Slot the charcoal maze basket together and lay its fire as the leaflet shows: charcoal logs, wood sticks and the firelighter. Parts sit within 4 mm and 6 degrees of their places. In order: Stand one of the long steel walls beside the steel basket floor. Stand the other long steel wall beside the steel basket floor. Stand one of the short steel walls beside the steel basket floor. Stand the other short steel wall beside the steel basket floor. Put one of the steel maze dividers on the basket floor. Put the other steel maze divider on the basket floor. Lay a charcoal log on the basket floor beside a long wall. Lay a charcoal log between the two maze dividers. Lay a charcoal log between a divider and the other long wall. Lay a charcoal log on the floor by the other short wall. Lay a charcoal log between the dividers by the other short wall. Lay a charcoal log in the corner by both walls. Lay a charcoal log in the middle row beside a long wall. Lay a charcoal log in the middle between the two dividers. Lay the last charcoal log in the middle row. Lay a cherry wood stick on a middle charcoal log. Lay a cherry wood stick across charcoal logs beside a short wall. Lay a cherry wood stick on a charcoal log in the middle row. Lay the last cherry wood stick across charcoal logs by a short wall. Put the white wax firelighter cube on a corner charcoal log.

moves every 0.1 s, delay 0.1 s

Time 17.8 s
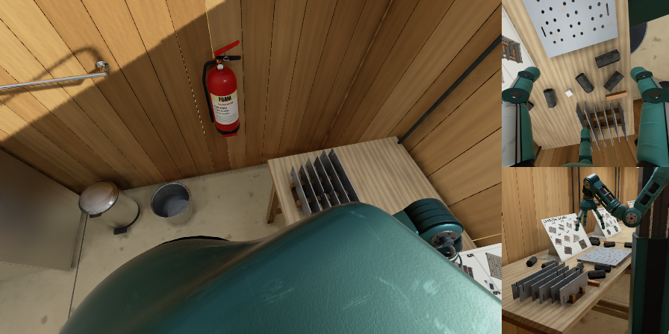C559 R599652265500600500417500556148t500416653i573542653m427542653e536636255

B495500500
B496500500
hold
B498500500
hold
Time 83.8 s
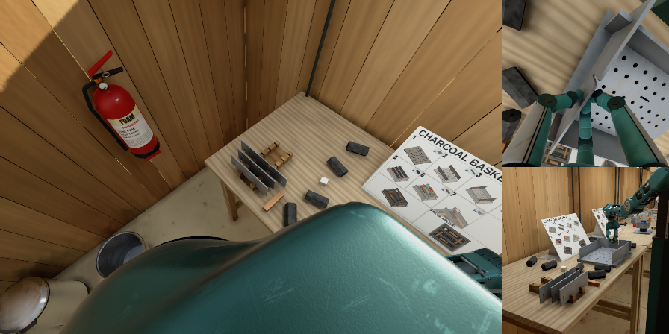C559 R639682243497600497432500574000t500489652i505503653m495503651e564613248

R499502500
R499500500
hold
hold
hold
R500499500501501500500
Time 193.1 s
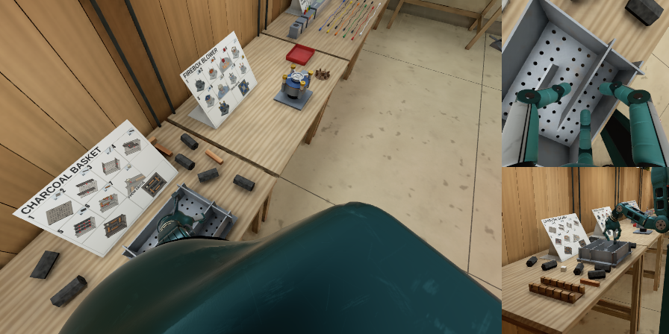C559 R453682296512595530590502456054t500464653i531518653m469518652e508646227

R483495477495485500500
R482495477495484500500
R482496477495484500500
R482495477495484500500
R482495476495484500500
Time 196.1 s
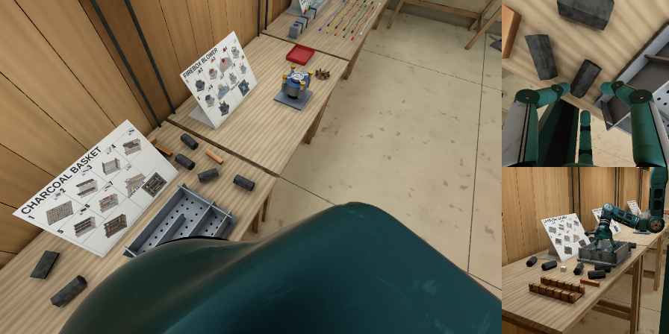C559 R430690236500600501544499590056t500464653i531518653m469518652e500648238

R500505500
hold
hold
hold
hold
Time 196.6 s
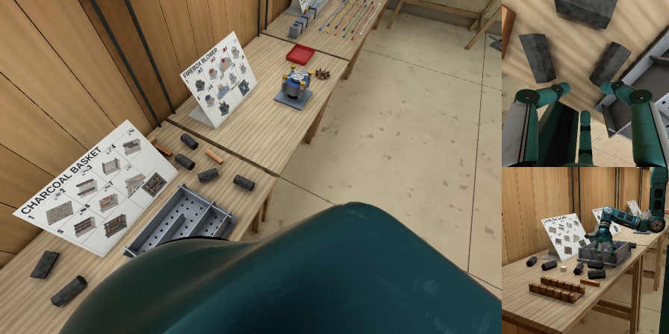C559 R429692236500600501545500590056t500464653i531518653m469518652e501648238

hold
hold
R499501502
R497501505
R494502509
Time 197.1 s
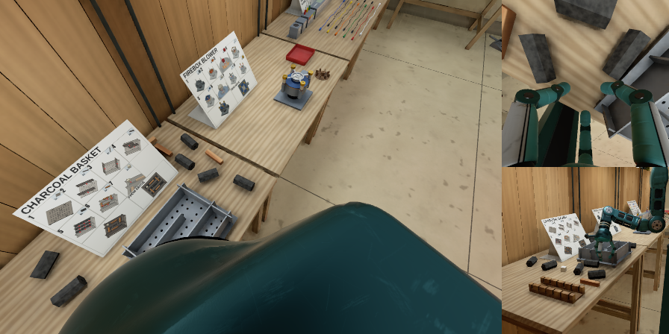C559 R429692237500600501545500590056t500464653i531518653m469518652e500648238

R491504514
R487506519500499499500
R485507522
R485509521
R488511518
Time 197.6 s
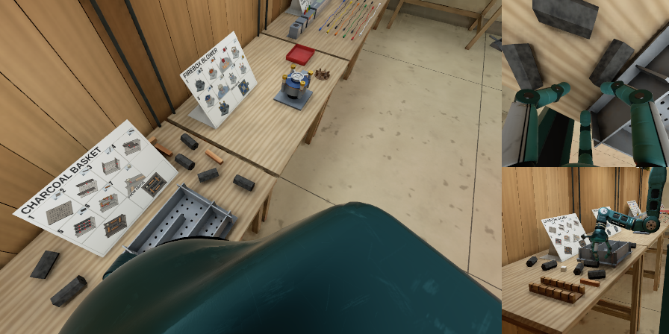C559 R424695245501600500544499590056t500464653i531518653m469518652e492648240

R493512512
R497513506
R500513501
R500511500
R502511498
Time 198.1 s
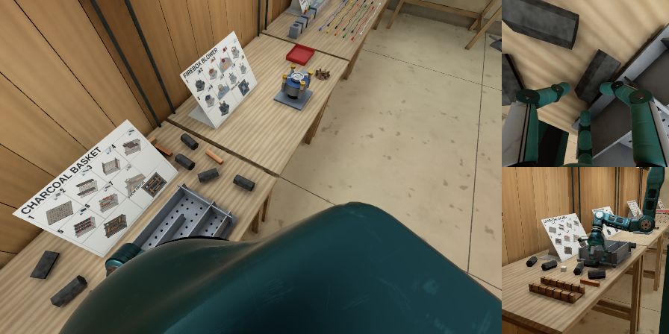C559 R420700250500600501544499590054t500464653i530517651m469518652e489648241

R502511498i503502502
hold
Ri504502504
Ri505503505
hold
Ri506504506
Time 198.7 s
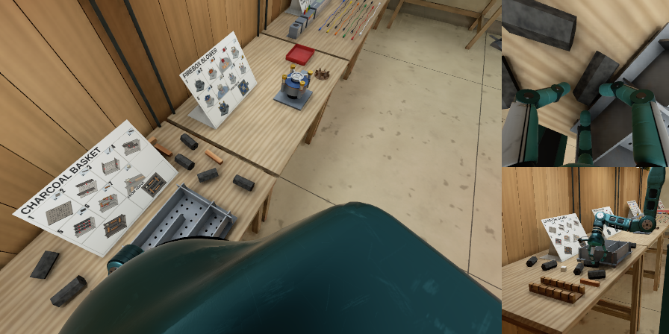C559 R419701250498600503544499590054t500464653i529517650m469518652e489648241

R503508497497499497500i507504506
R503505497i508504506
R502500498
R501495498i508504504
R500490499
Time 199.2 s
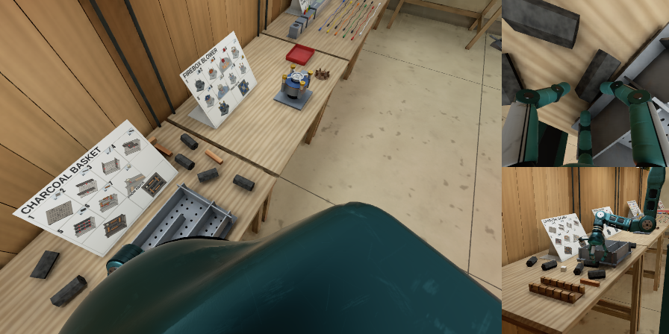C559 R421699250499600501543499590057t500464653i533519655m469518652e490648241

R500486500i503502500
R501487500i497498497
R501492500i495497497
R500496500
Ri498499499
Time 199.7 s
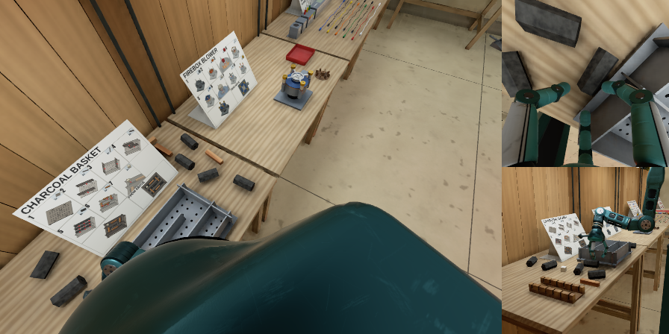C559 R421694250500600500543500590057t500464653i532519653m469518652e489647242

hold
hold
R499501502t500501500i499499500
R497502505m501499500
R493504509
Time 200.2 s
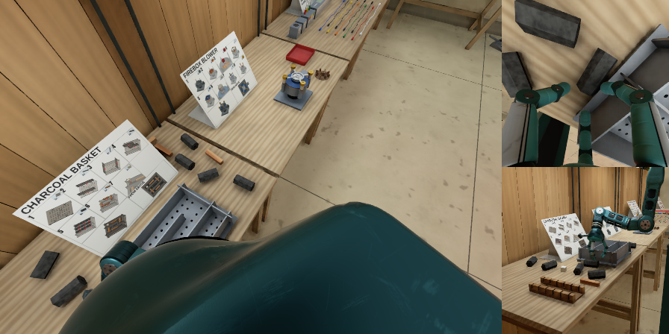C559 R420694251500600500543500590055t500465653i531518653m469518652e488647242

R489506512
R489508513
R490509511
R494511507
R497510503501500501500
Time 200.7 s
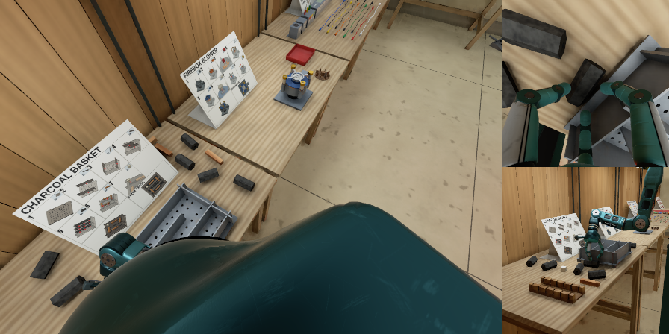C559 R416698256501600500543500590054t500465653i531518653m470517652e483647245

R500508501
R501505500
hold
hold
hold
R500501500
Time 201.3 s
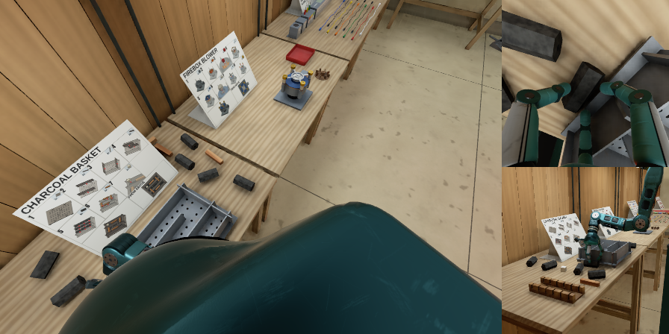C559 R415701256500600501543500590054t500465653i531518653m470517652e483647245

R500503500
R500505499
R500505499
R501505500
hold
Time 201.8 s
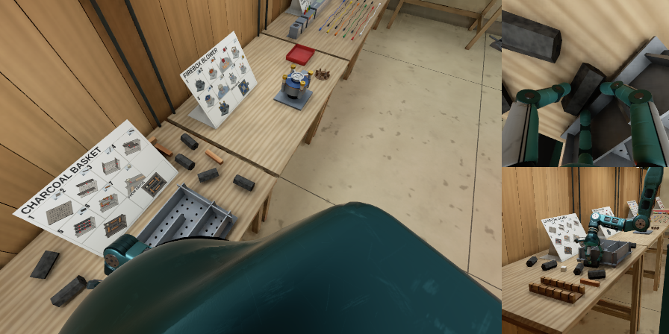C559 R415703256500600501543500590054t500465653i531518653m470517652e483647245

R500501500
hold
R500500500
hold
Rt500503500i497498500m502499500
Rt500506500i495497500m504498500
hold
Rt500503500i495497500m504498500
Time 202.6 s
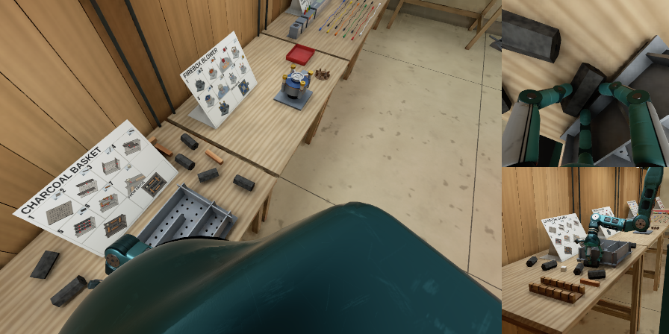C559 R416703256500600501543500590048t500468653i528516653m472516653e483647245

Rt500500499i494497499m504497500
Ri494496499m505497500
Ri494496499m505497500
Ri494497500m505497500
Rt500501500m506497500
Ri494497499m506496499
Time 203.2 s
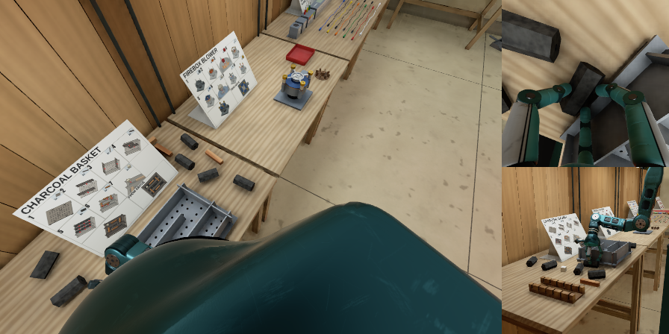C559 R416703256500600501543499590043t500466653i523513653m476514653e483647245

Ri493496499m507496499
Ri493496499m507496499
Rt500502499i493496499m507496499
Ri493496499m507496499
Ri492496498m507496498
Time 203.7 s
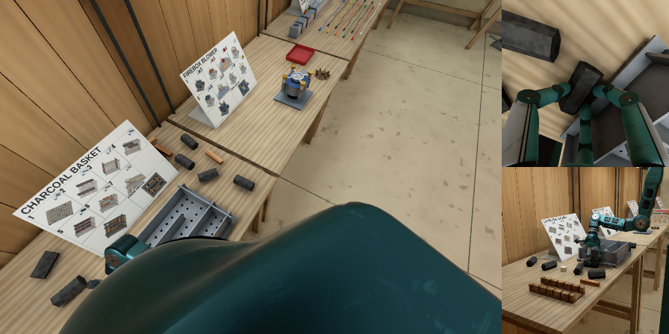C559 R415703256500600501543499590037t500464653i519511654m481511654e483647245

Rt500502499i492496498m507496498
R500500499i492496498m507496498
R500498499t500502499m506496499
R500496500t500502499i493496498m506497499
R500494500i494496499m505497499
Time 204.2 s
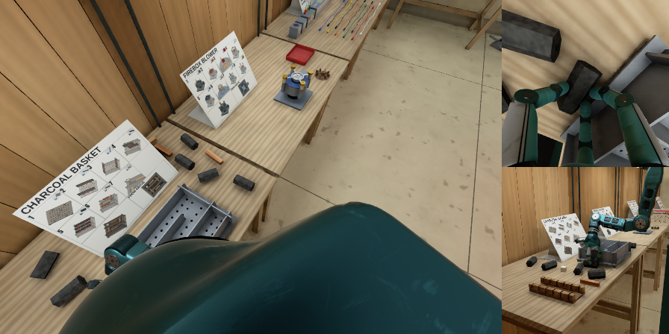C559 R416702256500600501543499590028t500462653i513507653m487507653e484647244

R500494500t500501500i495497500m505497500
R500495500i496498500m504498500
Ri495497500m504498500
Rt500502499i497498498m503499498
Rt500506499i493496496m507496496
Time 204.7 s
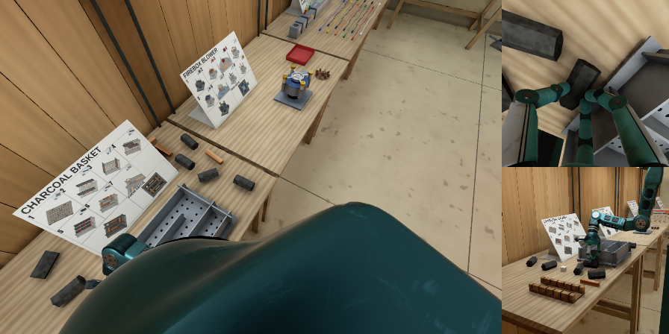C559 R416700256500600501543500590019t500464653i507504653m493504653e483647245

Rt500505500i497498499m504498499
Rm503498500
Rt500504501
Rt500505500
Rt500505500
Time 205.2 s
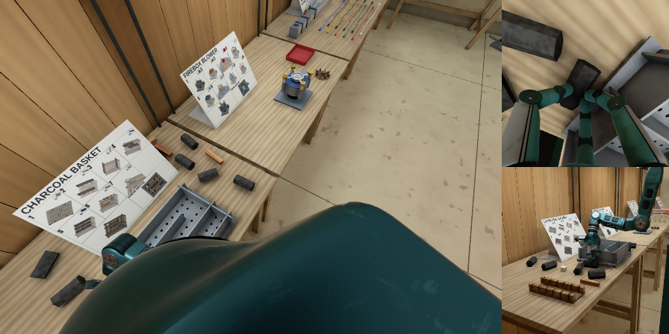C559 R416700256500600501543500590014t500470653i507504654m493504654e483647245

Rt500509500i499500499m501499499
Ri513508498m487507498
R500500501t500502499i518511499m482510499
R499501500t500494498i523513498m478513498
R499501498t500487499i518510500m482511500
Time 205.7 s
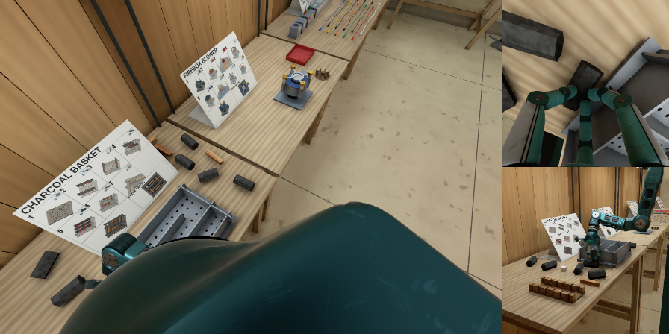C559 R415700256500600500543500590029t500475653i519511652m481511652e483647245

R498500496i509505500m490506500
R498499496t500495500m496502500
R499499497
R500500498
R500501499
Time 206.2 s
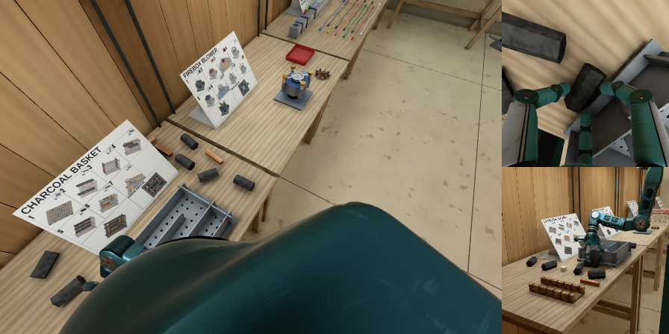C559 R415700255500600501543499590056t500464652i531518652m469518652e483647244

R500502500
R500504500
R500506500
R500505500
R500504500
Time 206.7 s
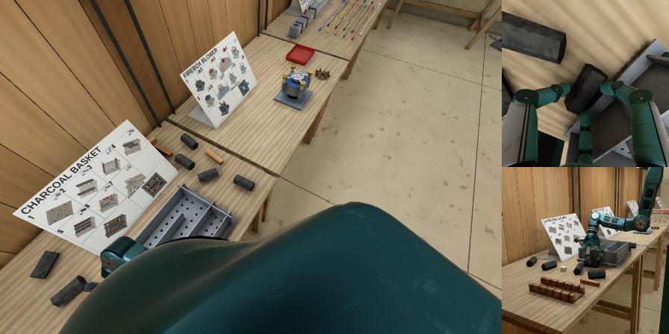C559 R415702254500600501543500590056t500464652i531518652m469518652e483647244

hold
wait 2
Rm501500501
hold
R499501499
hold
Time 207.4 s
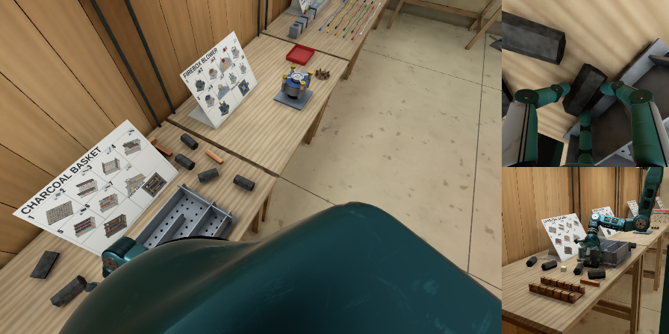C559 R415703254500600501543500590056t500464652i531518652m469518653e483647244

hold
Rm502499499
Rt500504500i496498500m505497499
Rm505497500
Rt500504500i496498500
Rt500504500i496498500m504498500
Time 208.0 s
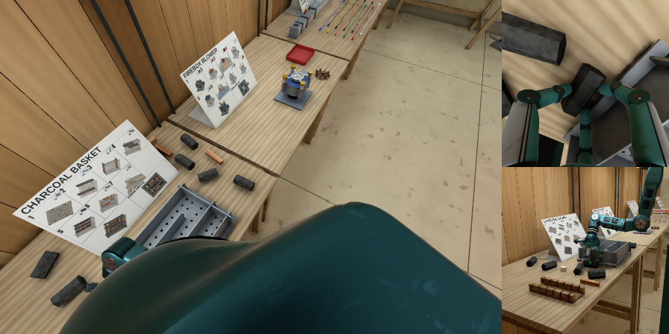C559 R415703254500600501543500590047t500468652i528516652m473516653e483647244

Rt500504500i496498500m504498500
Rt500501500i496498500
Rt500505498i493496497m508496497
hold
Rt500507498i493496497m508496497
hold
Ri495497499
hold
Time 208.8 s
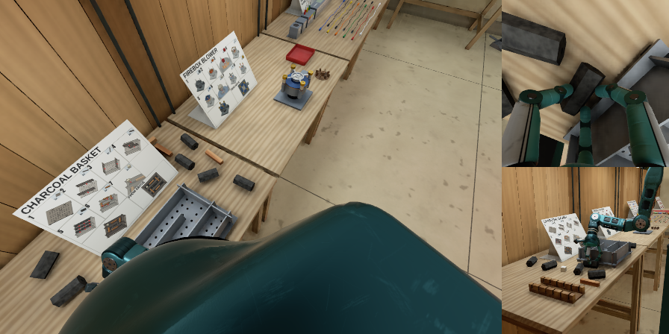C559 R414703254500600501543499590038t500469652i522513651m478513651e483647244

hold
R500499500
R500498500
R500496500
R500494500
R500494500t500506499i497498499m504498499
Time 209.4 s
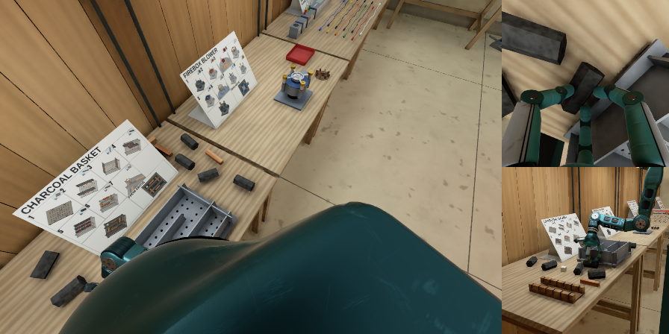C559 R415701254500600501543500590030t500473651i519511651m482511650e483647244

R500496500t500504499
R500498500t500504499i497498499
Rt500497501i505503502m493504502
Rt500496502m493504503
hold
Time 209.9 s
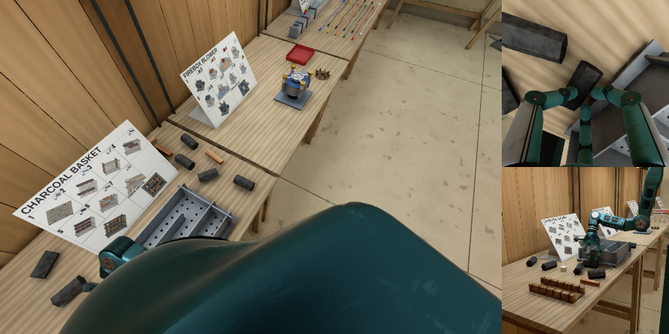C559 R415700254500600501543500590032t500475652i521512651m479512651e483647244

R500499500t500496501i505503501m495503501
R500498500t500491500i508505500m492505500
R499496500i508504500
R498495497
R497494493
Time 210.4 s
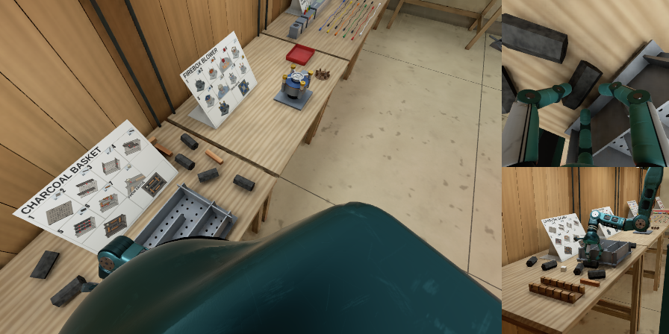C559 R414699254500600501543500590052t500465652i530517652m471517652e483647244

R495496488499501500500
R493497485
R493499485
R494500486
R495500490
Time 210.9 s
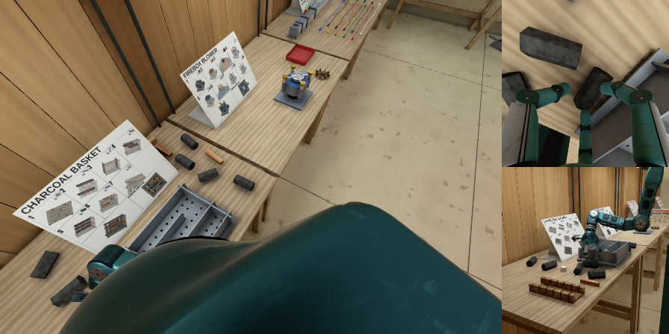C559 R411697247500600500544500590054t500465652i531518652m470517652e482647243

R497500493
R499500497500501500500
hold
hold
Ri511506500m490506500
Ri514508502m485508502
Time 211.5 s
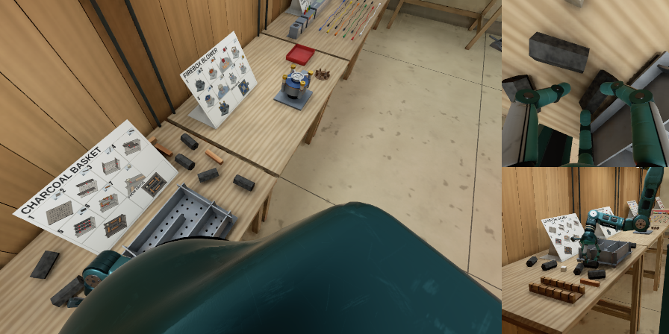C559 R410697245500600500545500589054t500465652i531518652m470518652e481647243

Ri515508501m485508501
Ri515508500m485508500
Ri515509499m485509499
Ri513507499m486508499
hold
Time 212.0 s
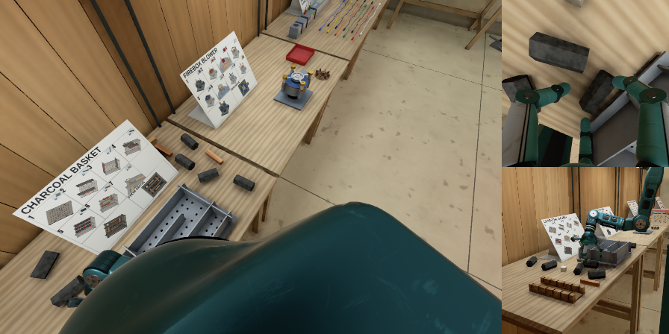C559 R410697245500600500545500589090t500465652i554531653m447531653e481647243

hold
Ri502501500
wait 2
R500502500
R500504500
R500507500
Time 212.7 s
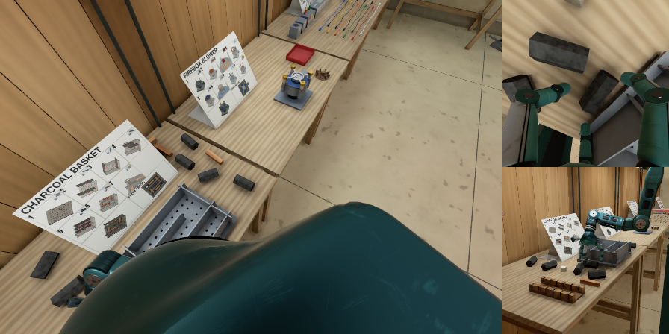C559 R410698245500600500545500589099t500465652i560535653m440534653e482647243

R500510501
R500512500
R500511500
R500509500
R500506500
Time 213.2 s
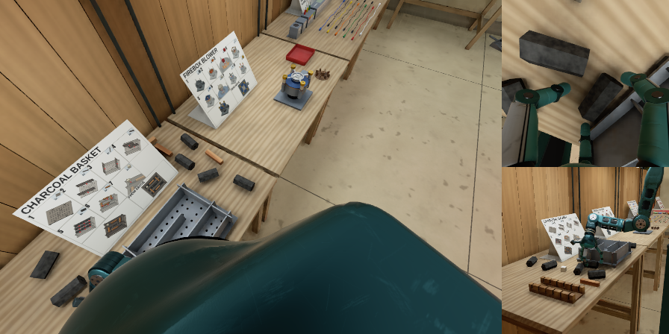C559 R410703245500600500545500589099t500465652i560535653m440534653e482647243

hold
hold
hold
Ri489494501m510494501
hold
Ri490494500m509495500
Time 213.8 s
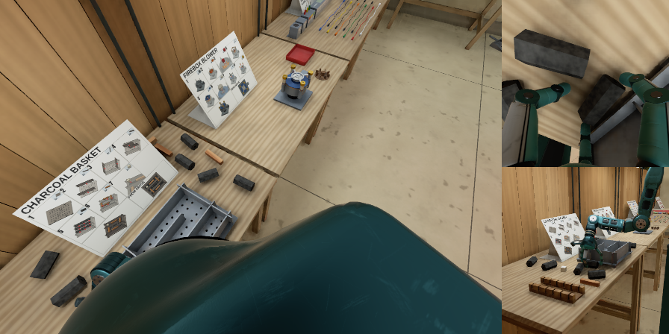C559 R410704245500600500545500589088t500465652i553530653m447531654e482647243

Ri493496499m506496499
Ri494497499
Ri493496498m506496498
Ri492495499m508495499
Ri491495499m510494499
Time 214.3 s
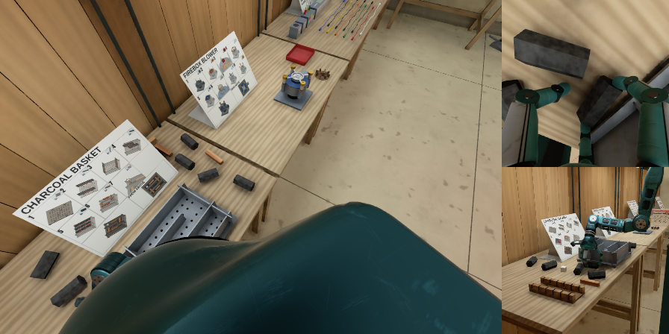C559 R410704245500600500545500589083t500465652i548528652m450529652e482647243

Ri489494499m513492499
Ri488493499m514492499
Ri487493500
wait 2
R500498500
R500497500
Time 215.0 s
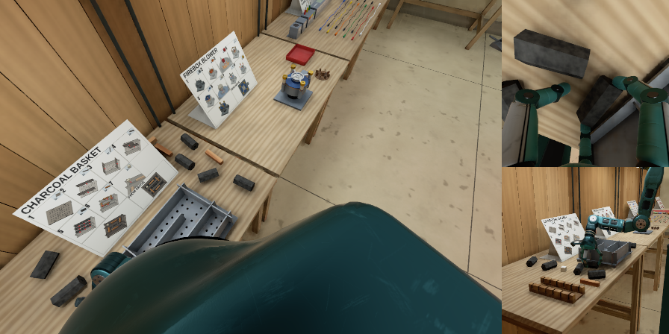C559 R410704245500600500545500589082t500465652i548528653m451528652e482647243

R500495500
R500493500
R500493500
R500495500
hold
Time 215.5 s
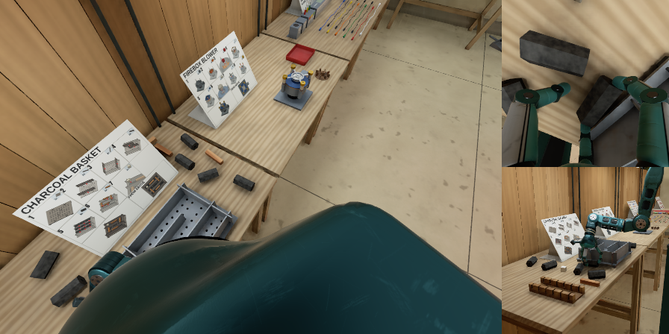C559 R410701245500600500545500589082t500465652i548528653m451528652e482647243

R500499500
hold
hold
R500497500
R500493501
R500487501
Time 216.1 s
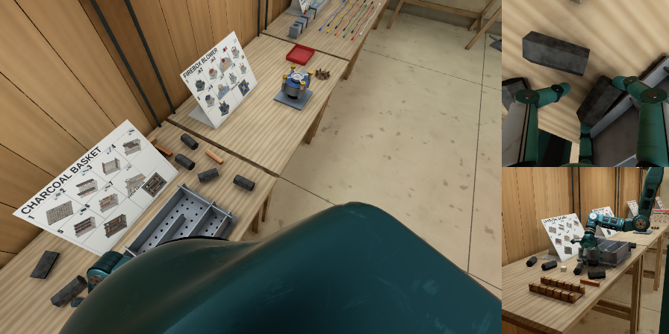C559 R410700245500600500545500589082t500465652i548528653m451528652e482647243

R500481500
R500475500
R500470500
R502471502500502499500
R504474505500505499500
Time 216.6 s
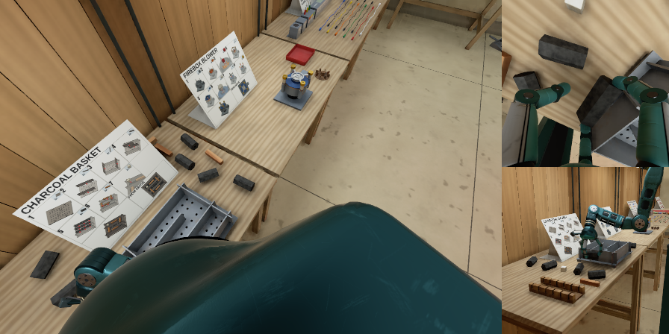C559 R411687246500600500546500589082t500465652i548528653m451528652e480646244

R507481508500508499500
R510486511500511500500
R512491513500513500500
R513494514500514500500
R514496514500515499500
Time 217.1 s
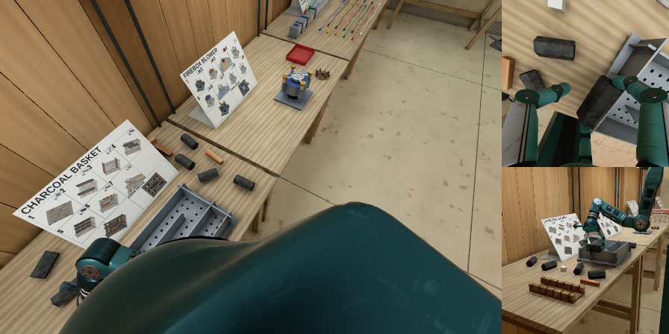C559 R416680251500600499562501578082t500465652i548528653m451528652e484647243

R513496515501516499500
R512495515501516500500
R512495515501515500500
R514496515501515500500
R513495515500515500500
